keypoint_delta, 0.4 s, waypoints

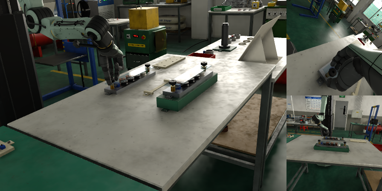R -159 373 1153, 2 100 0, 22 0 97, 39, tips 19 27 149, 31 85 150, 8 85 150, -13 49 79. Base. Camera 435, -2 37 93, 100 6 0

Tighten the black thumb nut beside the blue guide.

R501499500519499497476499508t500500500i500500500m500499500r500499499 B500500500
